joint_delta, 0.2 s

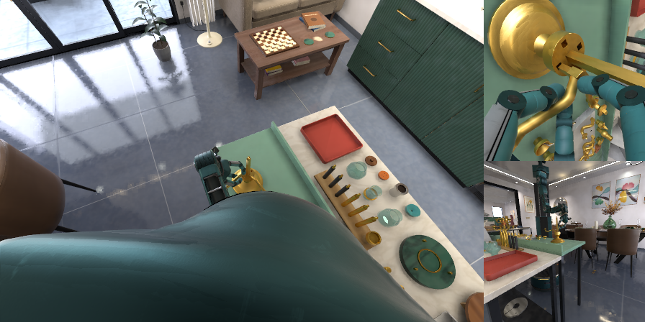R joints -38 6 91 -7 -81 125, 412 125 902, 25 -59 -76, -14 -80 58, 11, tips 0 -9 152, 21 12 153, -7 4 152. Torso joints 825. Base. Camera 91 18 1700, 44 13 -89, 28 -96 0

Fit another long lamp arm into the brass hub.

R501501496501504500489t500504498i499499500m503499499 B500500500
